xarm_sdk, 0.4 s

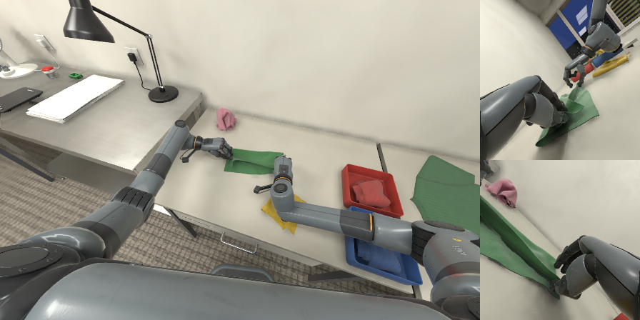R 562 -124 830, 54 -17 -83, 83 -4 55, 22, tips 17 25 123, 25 64 124, 6 64 125, -13 40 66. L 594 108 832, 2 -64 -77, -6 77 -64, 0, tips 16 -38 125, 24 -51 125, 6 -49 124, -14 -43 56. Base. Head 6 52. Camera 125 8 1419, 61 6 -79, 10 -99 0
right.set_servo_cartesian([562.0, -123.6, 830.5, 146.2, 6.5, 82.6])
right.set_gripper_position(198)
right.move_thumb(16.6, 24.8, 123.5)
right.move_index(25.0, 63.7, 124.2)
right.move_middle(5.6, 63.6, 124.6)
right.move_ring(-13.1, 40.0, 66.5)
left.set_servo_cartesian([594.2, 108.1, 832.4, -140.2, -1.5, -176.5])
left.set_gripper_position(0)
left.move_thumb(16.4, -38.2, 124.8)
left.move_index(23.8, -51.4, 125.2)
left.move_middle(5.6, -49.2, 124.4)
left.move_ring(-13.5, -42.6, 56.1)
base.move(0.0, 0.0, 0.0)
head.move(6.0, 52.0)

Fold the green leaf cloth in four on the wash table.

right.set_servo_cartesian([545.1, -124.8, 831.1, 146.9, 6.7, 82.7])
right.set_gripper_position(136)
right.move_thumb(17.1, 32.3, 122.6)
right.move_index(25.0, 62.0, 124.3)
right.move_middle(5.6, 60.5, 123.8)
right.move_ring(-13.3, 40.6, 66.2)
left.set_servo_cartesian([594.4, 108.5, 832.5, -140.2, -1.4, -176.5])
left.move_thumb(22.9, -80.1, 102.3)
left.move_index(21.8, -28.3, 114.2)
left.move_middle(5.6, -31.9, 113.4)
left.move_ring(-13.4, -42.3, 56.8)
head.move(5.9, 52.0)
